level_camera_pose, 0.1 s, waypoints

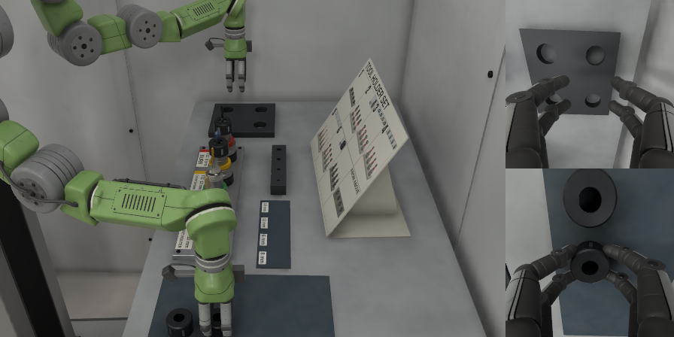R -85 785 670, 0 100 0, -1 0 100, 31, tips 19 -22 146, 18 24 146, -18 23 146, -18 -23 146. L -68 693 1524, -1 100 0, 4 0 100, 51, tips 18 34 147, 18 -34 147, -18 -34 147, -18 34 146. Base. Camera 812, -1 55 83, 100 3 0
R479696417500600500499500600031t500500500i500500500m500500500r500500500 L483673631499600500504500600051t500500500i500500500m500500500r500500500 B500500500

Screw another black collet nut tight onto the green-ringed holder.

R479696417500600500499500600016t499515494i500477491m500478491r500523491 B501499500
